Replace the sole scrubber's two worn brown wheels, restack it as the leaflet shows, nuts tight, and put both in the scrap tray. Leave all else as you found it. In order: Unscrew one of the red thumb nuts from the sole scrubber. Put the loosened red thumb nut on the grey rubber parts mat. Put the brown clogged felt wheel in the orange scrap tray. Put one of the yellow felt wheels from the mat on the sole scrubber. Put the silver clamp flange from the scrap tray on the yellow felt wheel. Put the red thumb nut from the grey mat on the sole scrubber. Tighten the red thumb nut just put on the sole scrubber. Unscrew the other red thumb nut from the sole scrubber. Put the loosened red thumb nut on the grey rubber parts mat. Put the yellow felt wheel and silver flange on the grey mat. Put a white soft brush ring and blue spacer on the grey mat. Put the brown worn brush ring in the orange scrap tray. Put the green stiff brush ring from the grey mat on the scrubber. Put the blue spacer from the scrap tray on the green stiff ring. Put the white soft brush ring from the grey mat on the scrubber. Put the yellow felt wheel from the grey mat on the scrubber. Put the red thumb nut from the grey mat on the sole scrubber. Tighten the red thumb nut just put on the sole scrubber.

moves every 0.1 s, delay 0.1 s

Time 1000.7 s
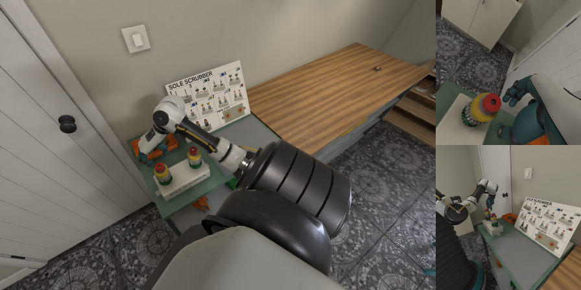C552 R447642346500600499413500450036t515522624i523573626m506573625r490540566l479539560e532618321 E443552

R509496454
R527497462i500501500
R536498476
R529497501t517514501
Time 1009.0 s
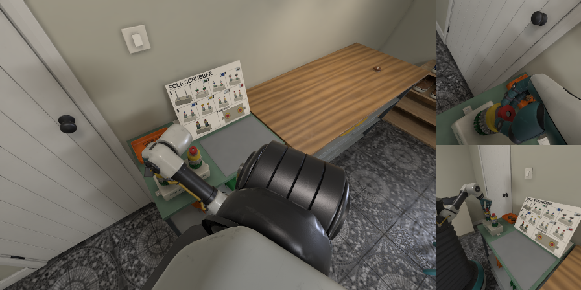C552 R451642339499600499409500542022t520528624i524563625m505567625r490543556l478541551e528632286 E443552

Rt500497500i500504500m500504500
R500499500500497500500t498491500i500509500m500509500r500499502l500499501
Rt496486500i499515500m500512500r500500504l500499503
Rt496490500i499512500m501508500r500499503
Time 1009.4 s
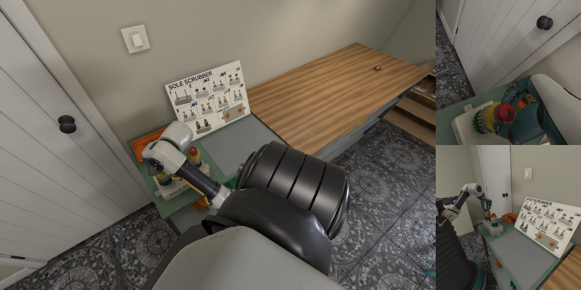C552 R452643339500600499406500535036t520521624i525571625m506574625r490542557l478541552e530631290 E443552

R499499498t496495500i499505500r500498507l501499505
hold
Rr500499505l500500503
R499491499l500500502
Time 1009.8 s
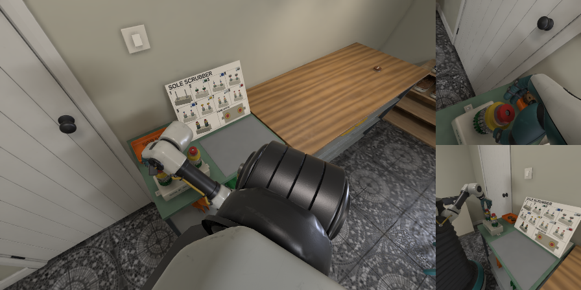C552 R452643339500600499406500535051t516514624i523579625m506579625r490540564l479539557e530631290 E443552

R499476500
R498460499
R494450496l500500501
R487449494
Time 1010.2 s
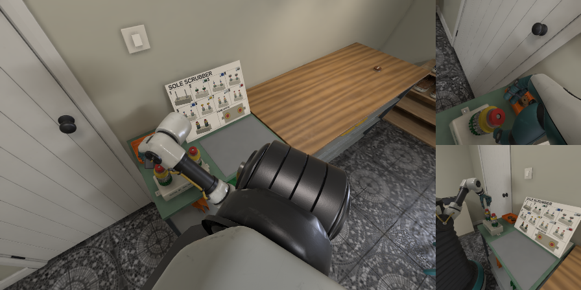C552 R451632339500600500406500535051t515514624i523579625m506579625r490540566l479539559e527630294 E443552

R476457492
R469468491
R467481491
R474489493
